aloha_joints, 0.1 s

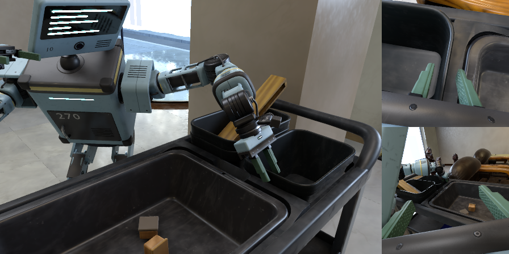R joints 101 11 -9 131 -99 84 12, 395 -38 1187, 24 97 -7, 97 -23 10, 110. L joints 6 113 20 80 81 -66 -131, 545 687 924, 29 47 -83, 69 -70 -16, 38. Torso joints 279. Camera 1268 477 1372, -92 -2 -40, -3 100 3
[0.097, 1.977, 0.354, 1.401, 1.417, -1.160, -2.288, 0.35, 1.754, 0.198, -0.156, 2.285, -1.736, 1.461, 0.209, 1.00, 0.279]

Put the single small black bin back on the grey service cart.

[0.160, 1.992, 0.359, 1.420, 1.433, -1.225, -2.298, 0.71, 1.754, 0.198, -0.156, 2.285, -1.736, 1.461, 0.209, 1.00, 0.280]
